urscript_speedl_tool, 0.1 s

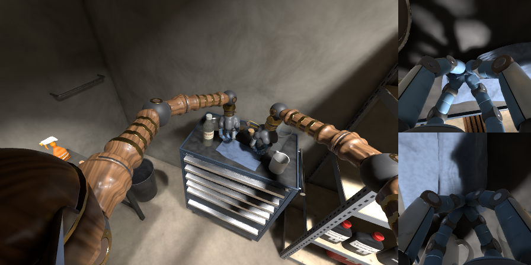R 343 693 647, -11 99 7, 96 9 25, 3, tips 0 -11 177, 15 0 177, 0 11 176, -16 0 176. L 190 693 740, 11 99 -6, 95 -9 29, 9, tips 0 15 177, 14 2 176, -1 -13 176, -13 0 176. Camera 1697, 0 66 76, 100 0 0

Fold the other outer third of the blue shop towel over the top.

speedl(in_tool([0.002, 0.001, 0.003, 0.00, 0.00, 0.00]), a=5) # right
rq_move(246) # right
set_thumb([0.000, 0.000, 0.000]) # right
set_index([0.000, 0.000, 0.000]) # right
set_middle([-0.002, -0.009, 0.005]) # right
set_ring([0.000, 0.000, 0.000]) # right
speedl(in_tool([0.007, 0.001, 0.001, 0.03, 0.02, 0.00]), a=5) # left
rq_move(247) # left
set_thumb([0.000, 0.000, 0.000]) # left
set_index([0.000, 0.000, 0.000]) # left
set_middle([0.000, 0.000, 0.000]) # left
set_ring([0.000, 0.000, 0.000]) # left
